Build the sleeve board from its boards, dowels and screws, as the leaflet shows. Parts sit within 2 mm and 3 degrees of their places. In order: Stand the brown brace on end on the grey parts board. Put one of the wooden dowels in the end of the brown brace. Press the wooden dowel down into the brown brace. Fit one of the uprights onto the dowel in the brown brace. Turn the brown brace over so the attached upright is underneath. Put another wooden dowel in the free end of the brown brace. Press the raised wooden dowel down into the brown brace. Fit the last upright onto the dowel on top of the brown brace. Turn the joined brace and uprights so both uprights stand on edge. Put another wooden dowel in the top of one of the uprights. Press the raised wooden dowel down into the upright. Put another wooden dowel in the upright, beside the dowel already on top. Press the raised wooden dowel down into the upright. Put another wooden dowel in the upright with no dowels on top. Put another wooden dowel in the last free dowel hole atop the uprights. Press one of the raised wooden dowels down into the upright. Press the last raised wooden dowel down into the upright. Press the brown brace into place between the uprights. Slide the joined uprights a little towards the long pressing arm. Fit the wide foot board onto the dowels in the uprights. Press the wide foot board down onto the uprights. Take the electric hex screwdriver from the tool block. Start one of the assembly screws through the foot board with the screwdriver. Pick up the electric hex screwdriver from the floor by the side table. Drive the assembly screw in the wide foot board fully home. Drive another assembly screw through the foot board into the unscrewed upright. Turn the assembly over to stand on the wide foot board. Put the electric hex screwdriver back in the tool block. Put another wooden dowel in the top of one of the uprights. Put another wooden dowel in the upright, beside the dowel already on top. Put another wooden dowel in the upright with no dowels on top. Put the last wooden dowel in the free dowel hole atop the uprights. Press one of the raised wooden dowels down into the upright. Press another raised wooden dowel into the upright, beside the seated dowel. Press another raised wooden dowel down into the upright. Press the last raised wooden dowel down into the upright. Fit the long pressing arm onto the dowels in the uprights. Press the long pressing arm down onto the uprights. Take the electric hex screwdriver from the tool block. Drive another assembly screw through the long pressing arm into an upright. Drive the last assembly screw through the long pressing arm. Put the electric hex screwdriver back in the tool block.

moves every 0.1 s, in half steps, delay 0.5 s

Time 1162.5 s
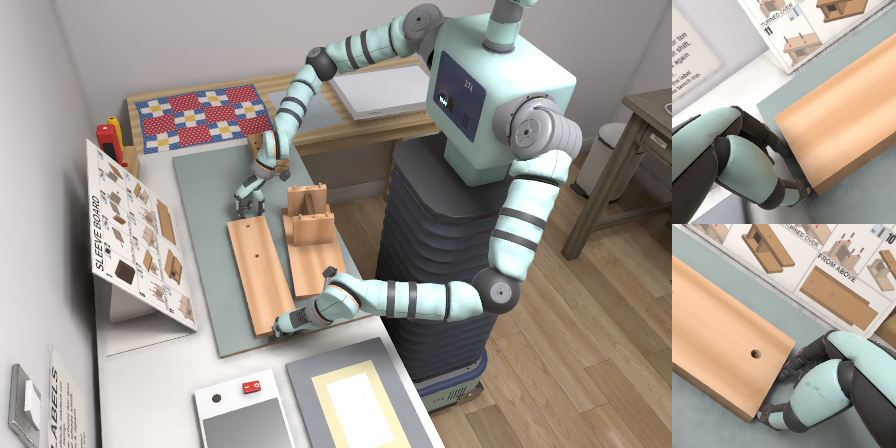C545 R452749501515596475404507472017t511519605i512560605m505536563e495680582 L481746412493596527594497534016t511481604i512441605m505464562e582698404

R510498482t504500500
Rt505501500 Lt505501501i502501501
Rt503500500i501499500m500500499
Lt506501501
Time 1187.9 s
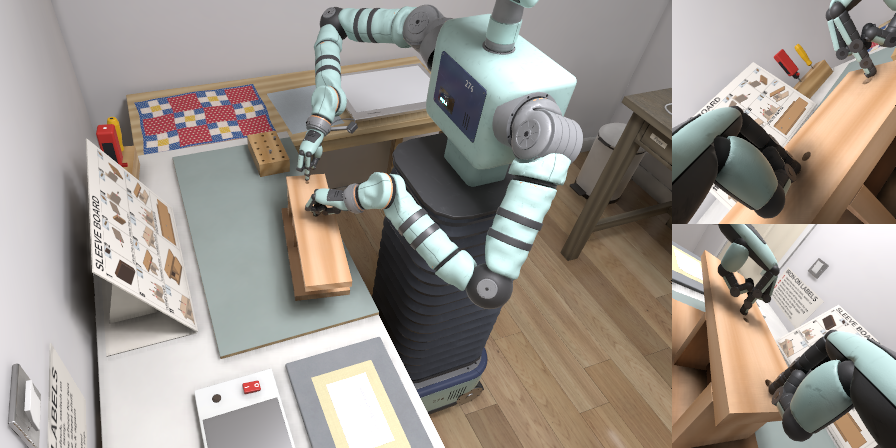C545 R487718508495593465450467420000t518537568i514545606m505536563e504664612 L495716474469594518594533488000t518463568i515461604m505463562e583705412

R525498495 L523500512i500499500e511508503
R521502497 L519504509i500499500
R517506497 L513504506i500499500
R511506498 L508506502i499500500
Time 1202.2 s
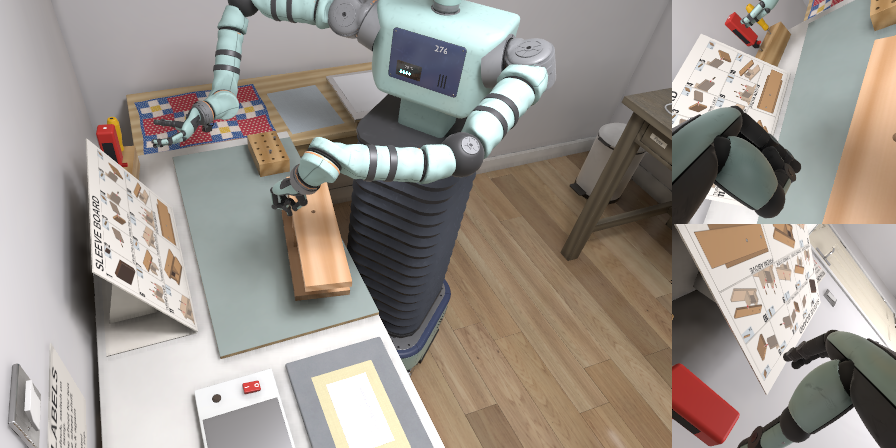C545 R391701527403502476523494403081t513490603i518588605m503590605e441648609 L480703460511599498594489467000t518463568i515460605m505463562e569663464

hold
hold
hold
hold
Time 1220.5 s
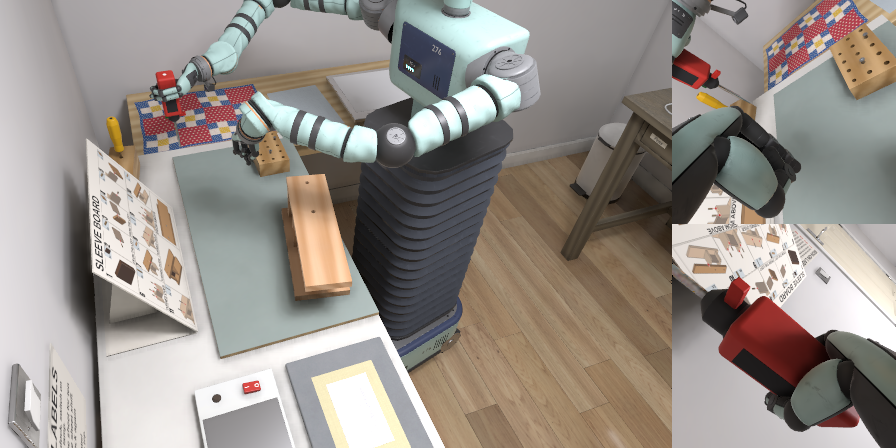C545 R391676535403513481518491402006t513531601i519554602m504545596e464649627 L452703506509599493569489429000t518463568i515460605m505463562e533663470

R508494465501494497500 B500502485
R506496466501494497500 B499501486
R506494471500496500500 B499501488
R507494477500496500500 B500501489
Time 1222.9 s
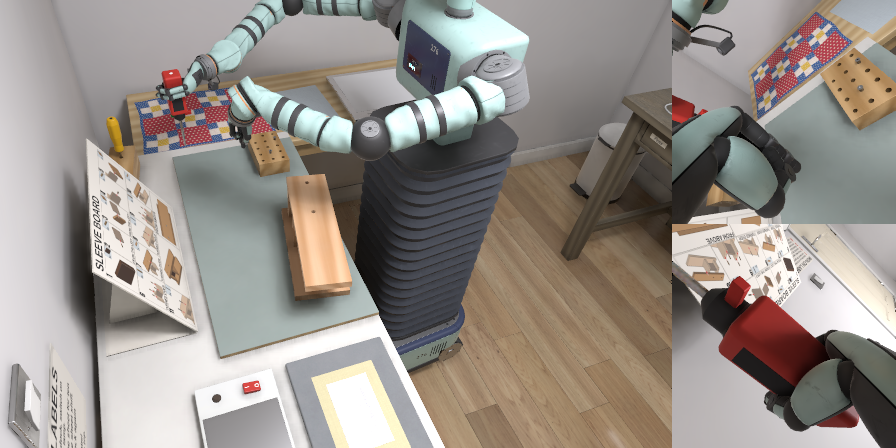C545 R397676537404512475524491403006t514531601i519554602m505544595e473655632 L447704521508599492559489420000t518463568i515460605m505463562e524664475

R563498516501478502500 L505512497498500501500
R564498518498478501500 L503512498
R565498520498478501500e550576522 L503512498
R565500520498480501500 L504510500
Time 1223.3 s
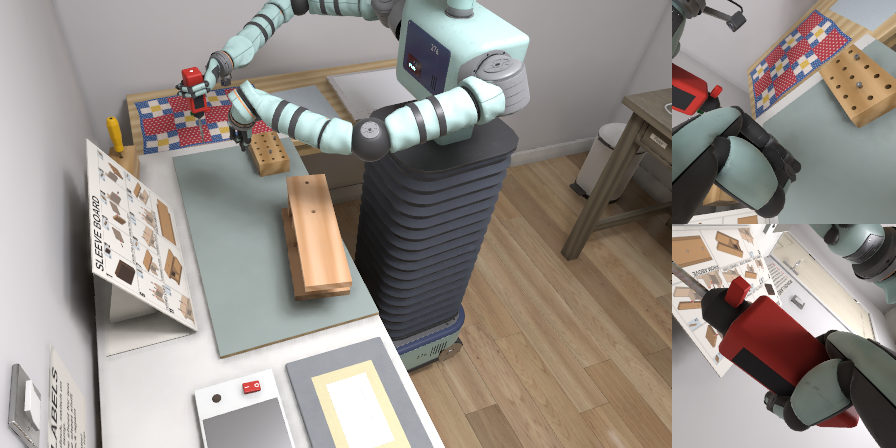C545 R410676541409512461538490408006t514531601i519554602m505544595e479661642 L447707521508599492560489421000t518463568i515460605m505463562e524665476

R566500517498480501500 L504510500500498500500
R565498515498478501500 L503508498
R564496514500478500500 L503506498
R564498514500478500500 L503504498
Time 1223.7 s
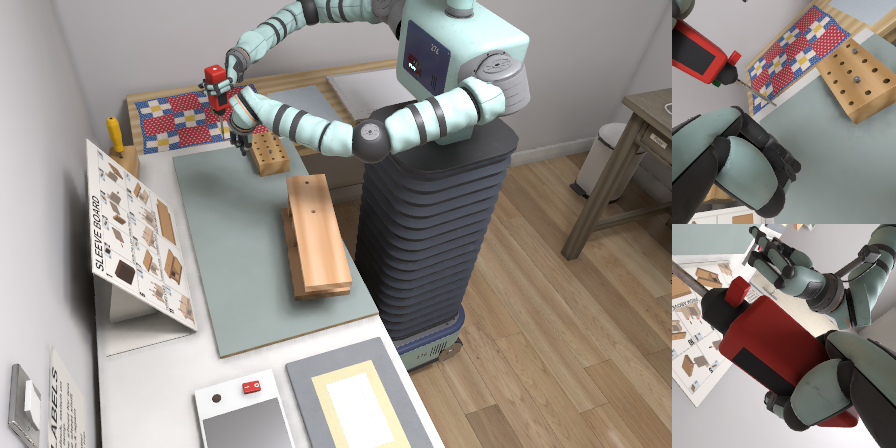C545 R423677544416512447552490415005t514531601i519554602m505544595e489674650 L447710521508599491560488421000t518463568i515460605m505463562e524667476

R562502515498478501500
R557508515497478499500 L503498498
R544522511499484498500
R527536507500490500500
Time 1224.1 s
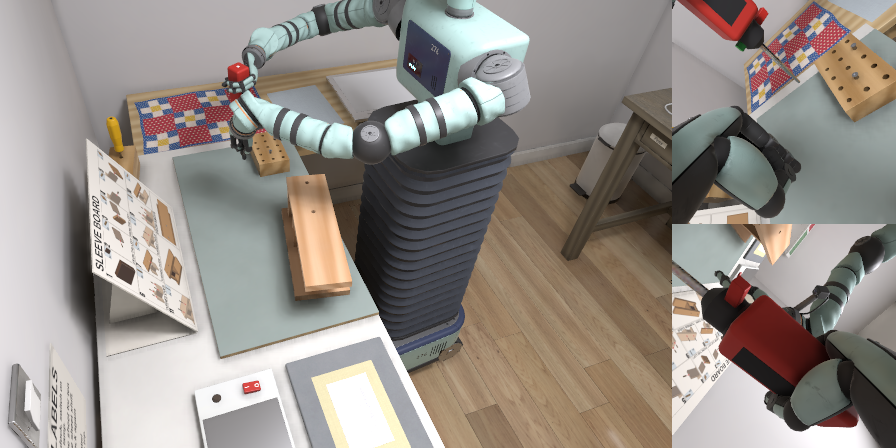C545 R438677549425511434565490425005t514531601i519554602m505544595e498681655 L447713521508599491560488421000t518463568i515460605m505463562e524668477

R514538501
R506530499
R503518498
R503510498
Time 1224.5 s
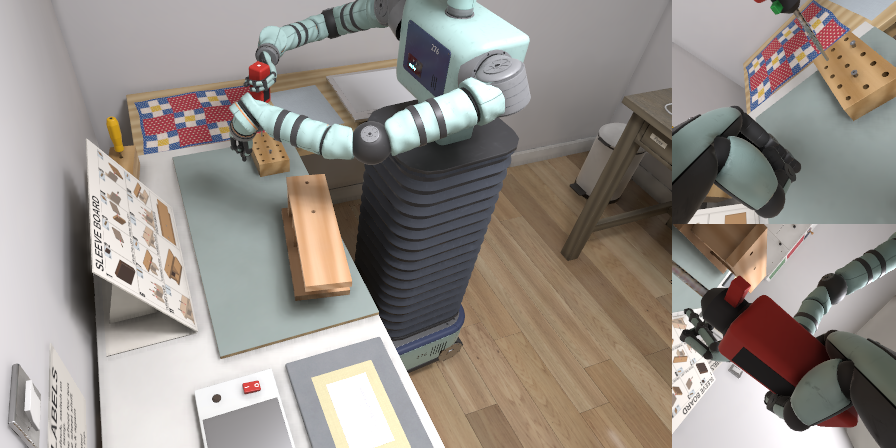C545 R451681552437510423576490436005t514531601i519554602m505544595e505685658 L447714521508599491561488421000t518463568i515460605m505463562e524668477

hold
hold
hold
R503496498
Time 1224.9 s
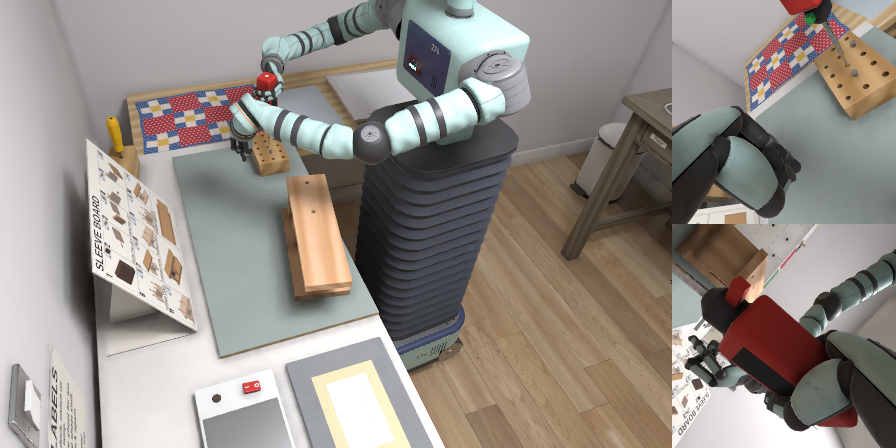C545 R452688552439510422578490438005t514531601i519554602m505544595e508690657 L447714521508599491561488421000t518463568i515460605m505463562e524668477

hold
hold
hold
hold
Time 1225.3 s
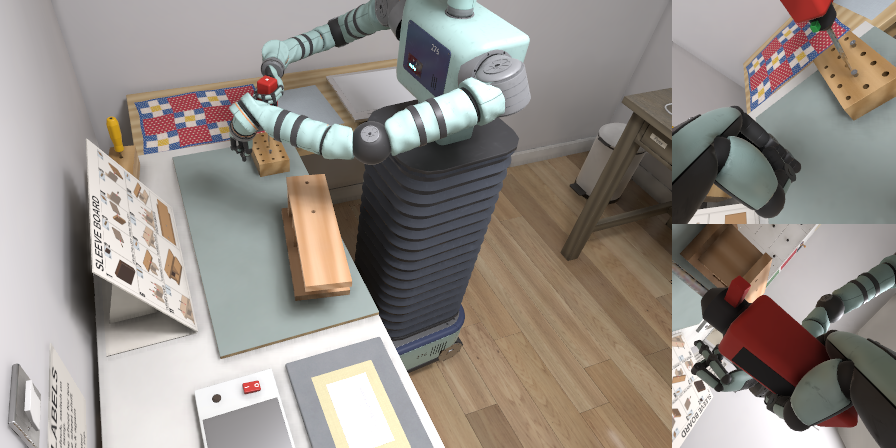C545 R453689552439510422578490438005t514531601i519554602m505544595e508690657 L447714521508599491561488421000t518463568i515460605m505463562e524668477

R503496501 L506496499
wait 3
R505498501
R507500500
R507502500
R506502499
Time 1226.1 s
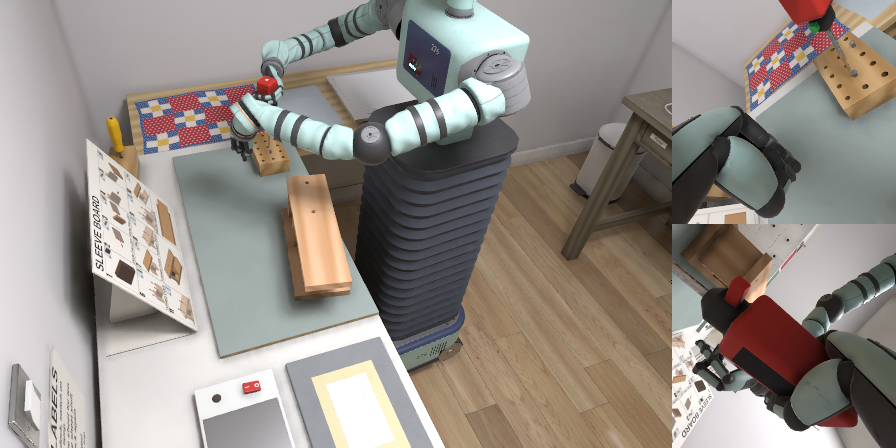C545 R452689552439510422578490438005t514531601i519554602m505544595e508690656 L448714521508599491561488421000t518463568i515460605m505463562e525669477

Rt503525488i498481493m500498499
hold
hold
R504500500
R504502500
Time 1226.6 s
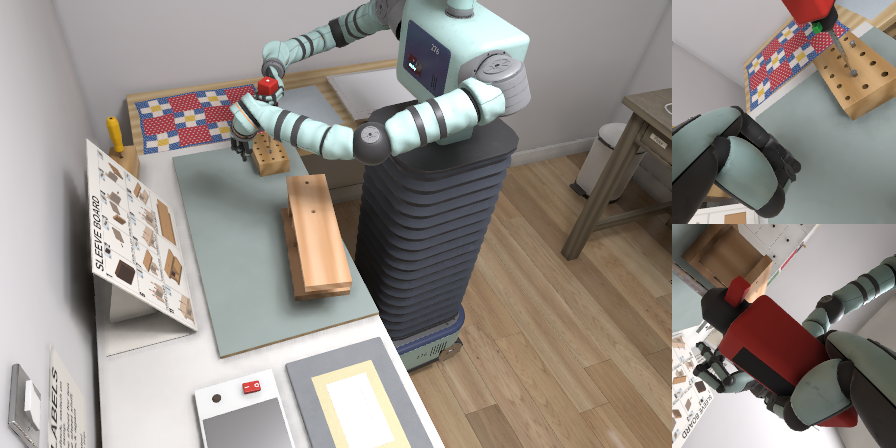C545 R453690552439510422578489438005t514531601i519554602m505544595e509691657 L448714521508599491561488421000t518463568i515460605m505463562e525669477

R504500500
R503500498
R502502499
R503502501
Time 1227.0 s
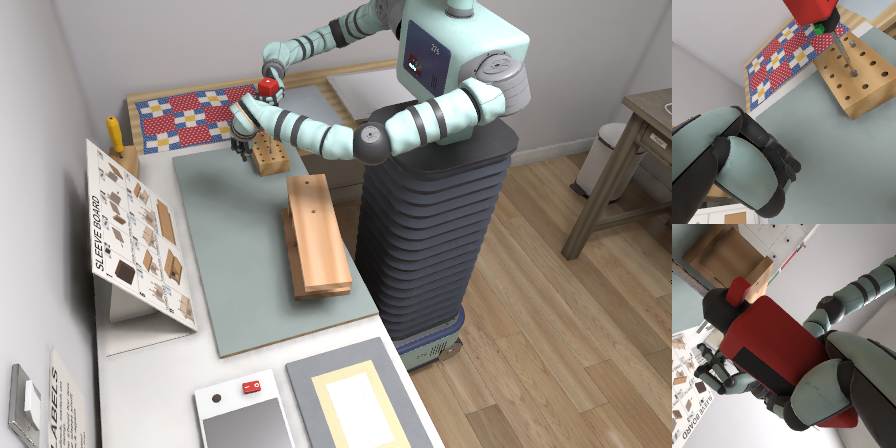C545 R453691552439510422578490438005t514531601i517554602m505544595e509691657 L448714521508599491561488421000t518463568i515460605m505463562e525669477

R504502500
R504502500
hold
hold
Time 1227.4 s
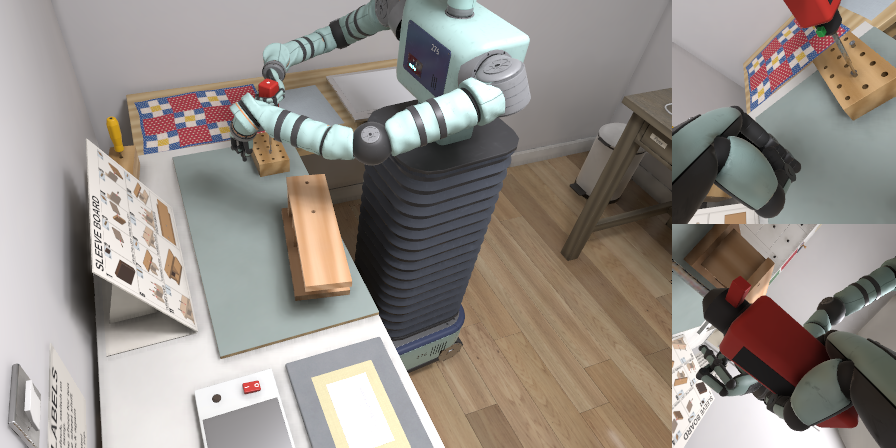C545 R453692552439510422578490438005t514531601i517554602m505544595e509692656 L448714521508599491561488421000t518463568i515460605m505463562e525669477

R502502499
R502502499
hold
hold
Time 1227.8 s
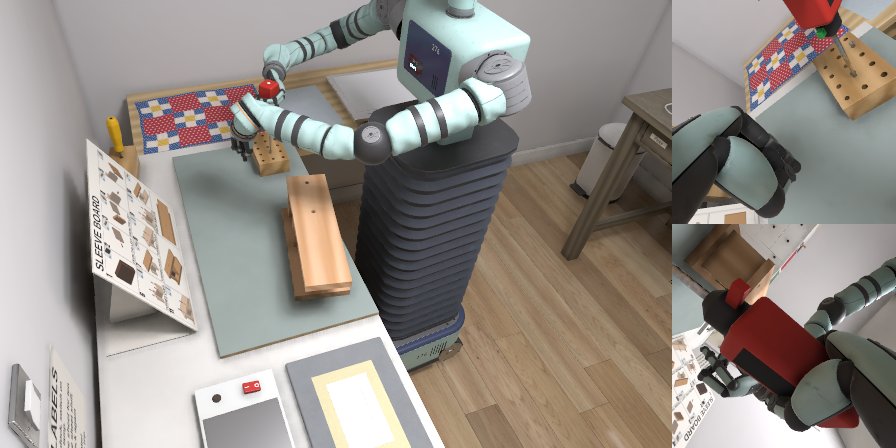C545 R454692552439510422578489438005t513531601i517554602m505544595e510692656 L448714521508599491561488421000t518463568i515460605m505463562e524669477

hold
hold
hold
hold
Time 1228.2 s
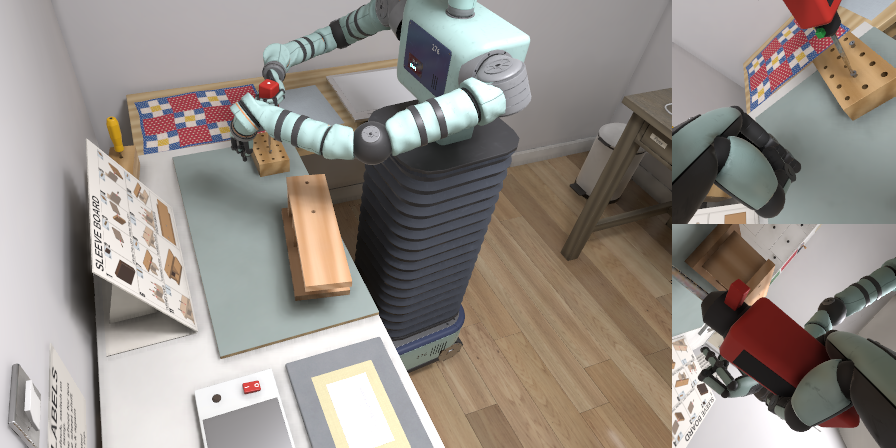C545 R453692552439511422578490438005t512531601i517554602m505544595e509691656 L448714521508599491561488421000t518463568i515460605m505463562e524669477

hold
hold
hold
hold
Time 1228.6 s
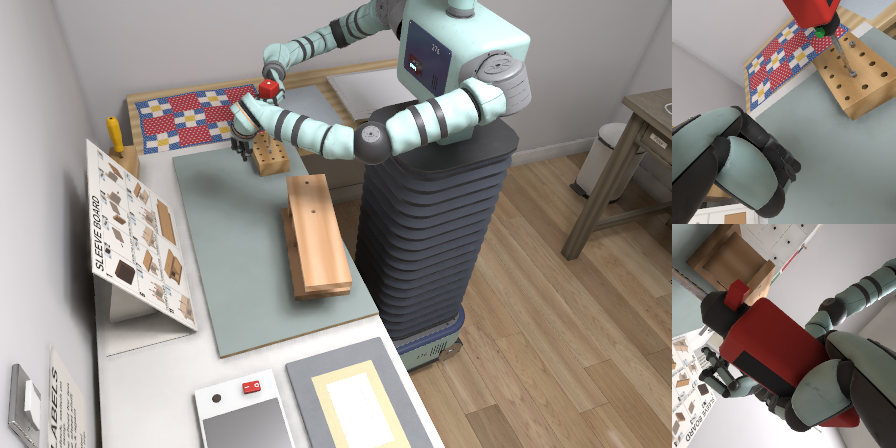C545 R453692553439511422578490438005t512531601i517554602m505544596e509691657 L448714521508599491561488421000t518463568i515460605m505463562e524669477

hold
hold
hold
Rt506525488m499497499
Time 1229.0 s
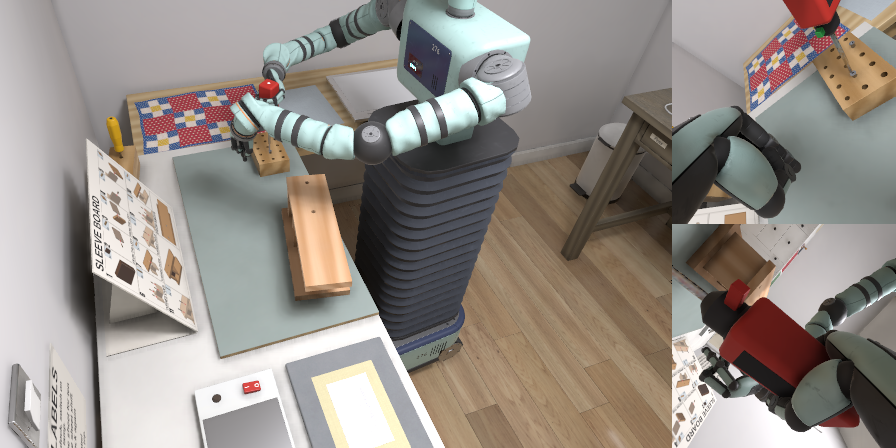C545 R453692553439511422578490438005t512531601i517554602m505544596e509691657 L448714521508599491561488421000t518463568i515460605m505463562e524669477

hold
hold
hold
hold
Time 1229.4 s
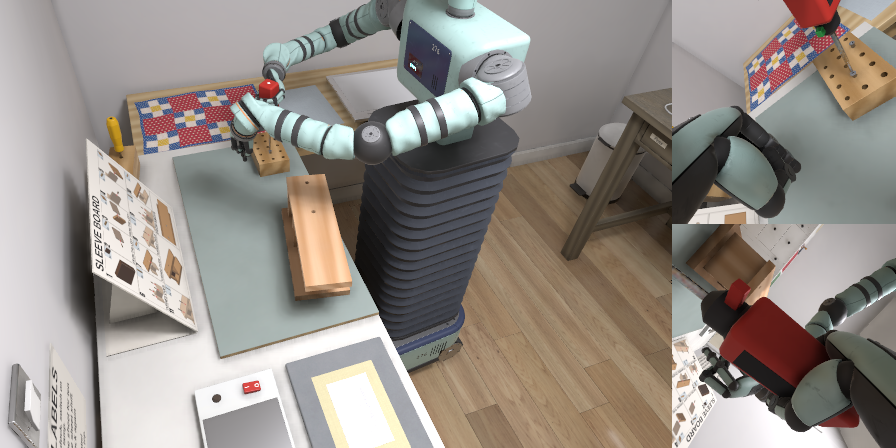C545 R453692553439511422578490438005t512531601i517554602m505544596e509691657 L448714521508599491561488421000t518463568i515460605m505463562e524669477

hold
hold
hold
hold
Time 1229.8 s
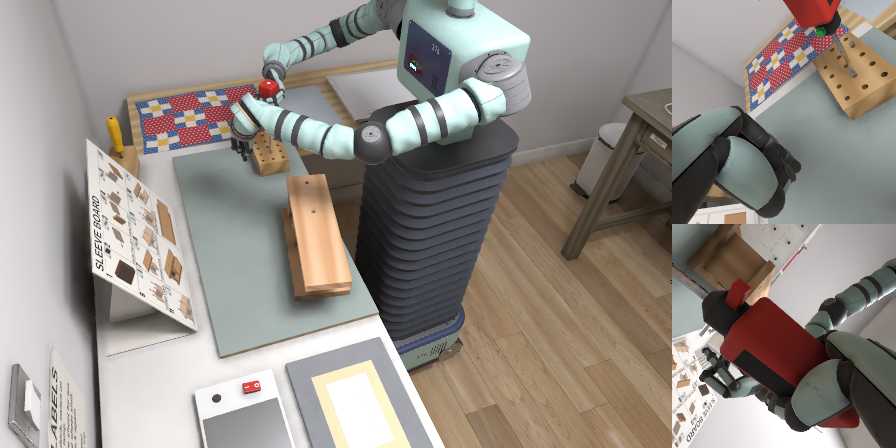C545 R453692553439511422578490438005t512531601i517554602m503544596e509691657 L448714521508599491561488421000t518463568i515460605m505463562e524669477

hold
hold
hold
hold
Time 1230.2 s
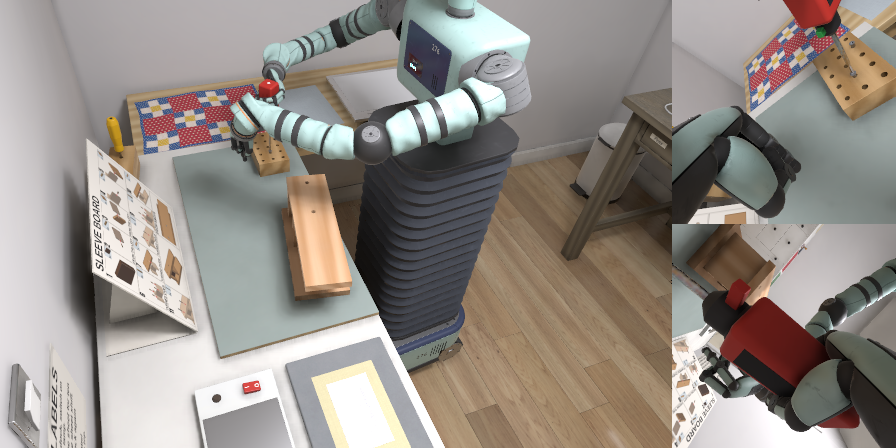C545 R453692553439511422578490438005t512531601i517554602m503544596e509691657 L448714521508599491561488421000t518463568i515460605m505463562e524669477

hold
hold
hold
hold
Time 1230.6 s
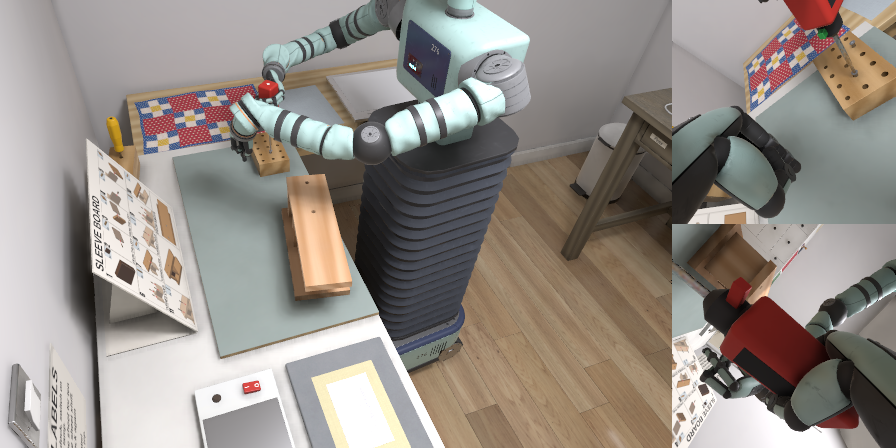C545 R453693553439511422578490438005t513531601i517554602m503544596e509691656 L447714521508599491561488421000t518463568i515460605m505463562e525669477

R503494498
R503492498
R503488498
R504486500
R504484500
R503482498
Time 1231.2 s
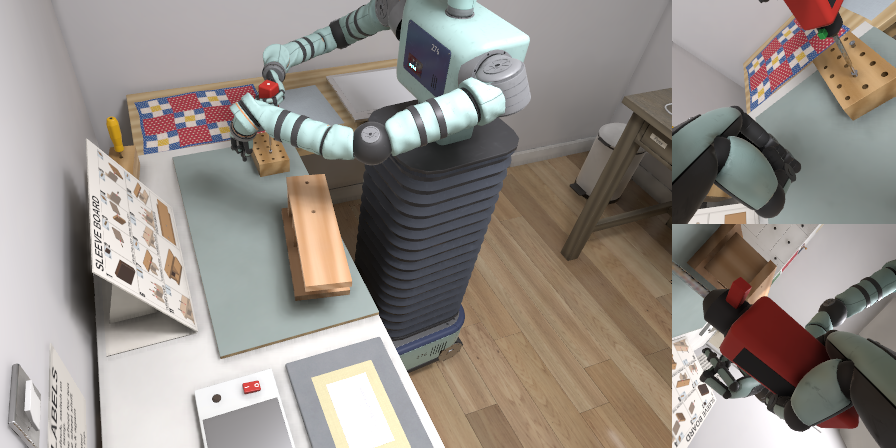C545 R453693553439511422578490438005t513531601i517554602m503544596e509691656 L448714521508599491561488421000t518463568i515460605m505463562e525669477

R503482498
R503484498
R502484499
R502486499
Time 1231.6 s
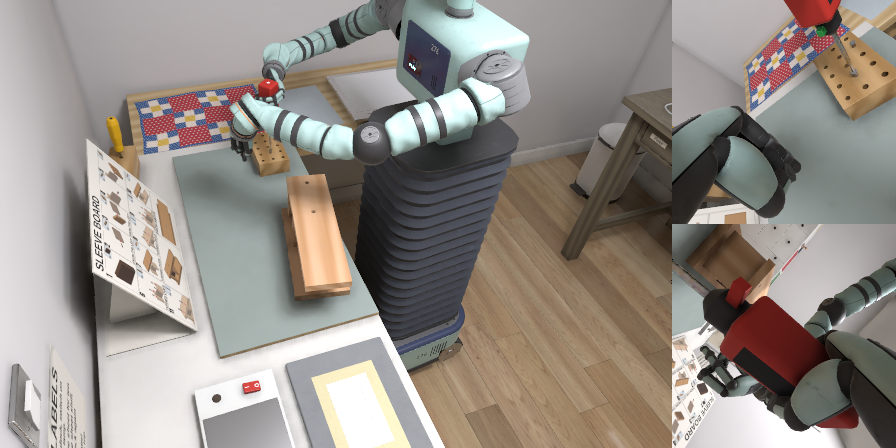C545 R453691553439510422578490438005t514531601i517554602m503544596e509691657 L447714521508599491561488421000t518463568i515460605m505463562e525669477

R503488498
Rt503525487i500482494
hold
R504494500
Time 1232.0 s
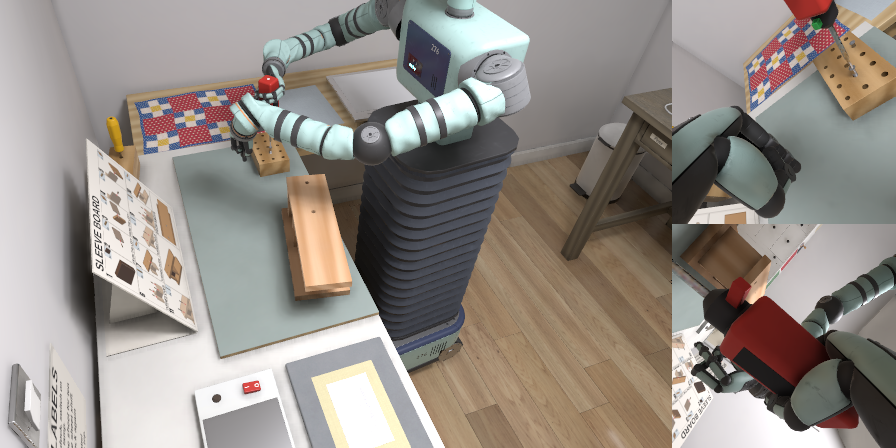C545 R453688553439510422578490438005t514531601i517554602m503544596e508689657 L448714521508599491561488421000t518463568i515460605m505463562e525669477

hold
hold
R503496498
hold
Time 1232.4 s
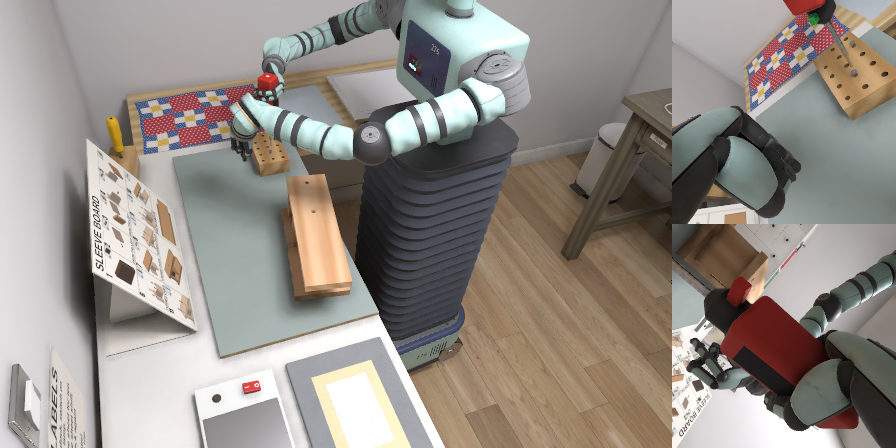C545 R453687552439510422578490438005t514531601i517554602m503544596e508689658 L448714521508599491561488421000t518463568i515460605m505463562e525669477

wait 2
R503498501
R503502501
R503502501
R503504501
R503506501
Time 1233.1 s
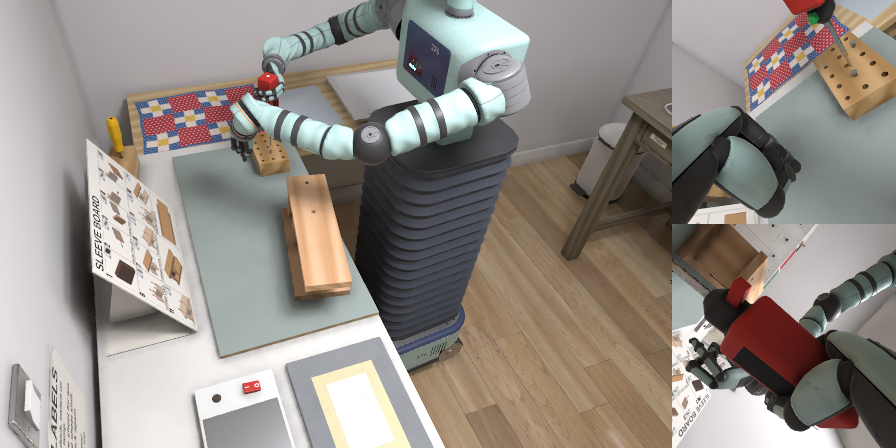C545 R453687552439510422578490438005t514531601i517554602m503544596e508689658 L448714521508599491561488421000t518463568i515460605m505463562e525669477

R503506501
R503504501t502525488
R503504501
R503502501
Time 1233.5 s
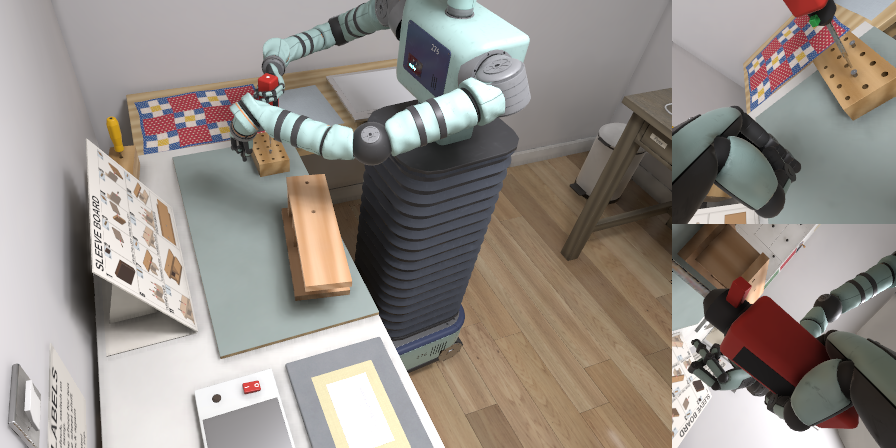C545 R453689553439510422578490438005t514531601i517554602m503544596e509690657 L448714521508599491561488421000t518463568i515460605m505463562e525669477

R503500501
R503500501
hold
hold
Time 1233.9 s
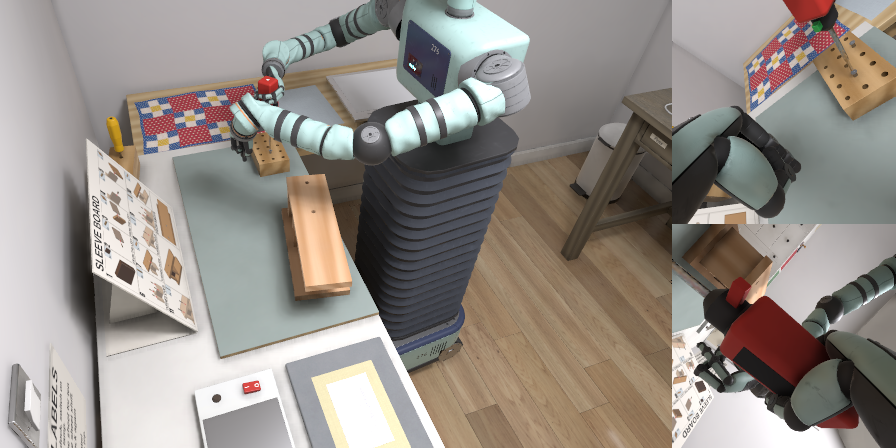C545 R453690553439510422578490438005t513531601i517554602m503544596e509691657 L448714521508599491561488421000t518463568i515460605m505463562e525669477

hold
hold
hold
hold
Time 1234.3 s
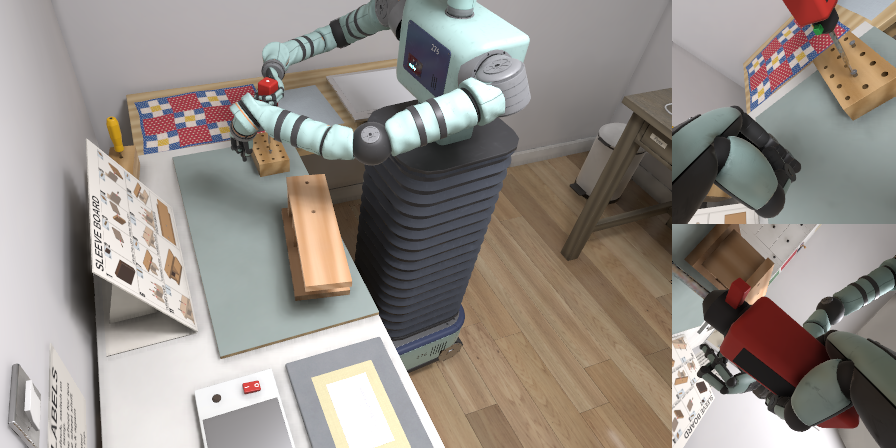C545 R453691554439510422578490438005t513531601i517554602m503544596e510691657 L448714521508599491561488421000t518463568i515460605m505463562e525669477

hold
hold
R504496500
R505496501
R507496500
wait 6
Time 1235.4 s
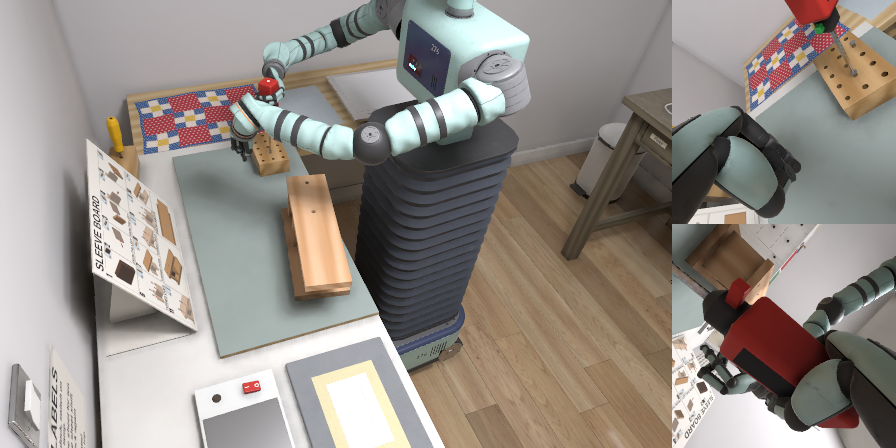C545 R453691554439510422578490438005t513531601i517554602m503544596e510691657 L448714521508599491561488421000t518463568i515460605m505463562e525669477

hold
R503498498
hold
R503498498
R502500499
R502500499
R503500498
R504500500
R504500500
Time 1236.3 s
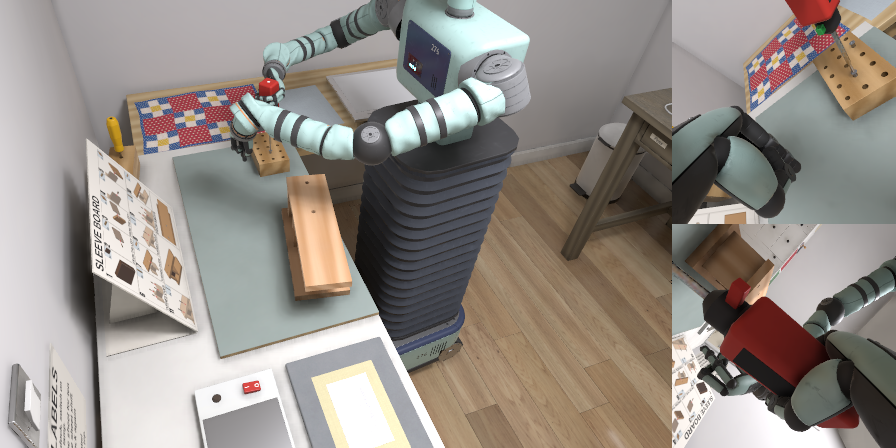C545 R453692554439510422578490438005t513531601i517554602m503544596e510691657 L448714521508599491561488421000t518463568i515460605m505463562e525669477

hold
R502502499
hold
hold
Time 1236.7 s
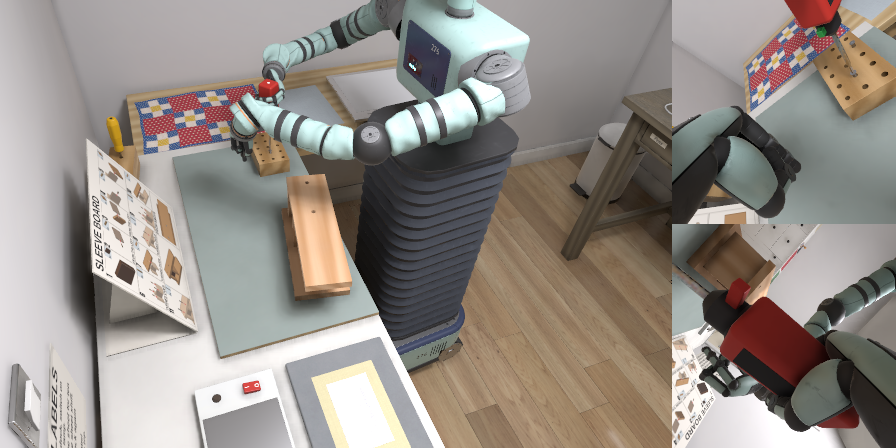C545 R453693553439510422578490438005t512531601i517554602m503544596e510692657 L448714521508599491561488421000t518463568i515460605m505463562e525669477

hold
hold
hold
hold
